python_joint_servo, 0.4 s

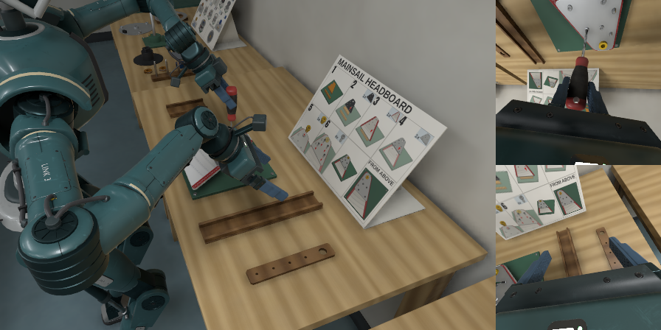R joints 73 89 -74 135 -129 65 63, 444 -360 1029, 70 -10 -71, -15 -99 0, 110. L joints 103 17 -97 108 -113 71 -106, 471 -47 1043, 52 -23 -82, 40 91 0, 32. Torso joints 405. Base. Camera 168 -885 1541, 30 71 -63, 92 -39 0
right.servo_j([1.274, 1.555, -1.284, 2.348, -2.256, 1.138, 1.097])
right.gripper.move(0.110)
left.servo_j([1.791, 0.292, -1.685, 1.891, -1.967, 1.247, -1.852])
left.gripper.move(0.032)
torso.move(0.405)
base.move(0.000, 0.000, 0.000)

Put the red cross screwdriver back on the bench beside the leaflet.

right.servo_j([1.275, 1.553, -1.284, 2.346, -2.255, 1.139, 1.096])
left.servo_j([1.759, 0.375, -1.676, 1.895, -1.897, 1.095, -2.181])
left.gripper.move(0.000)
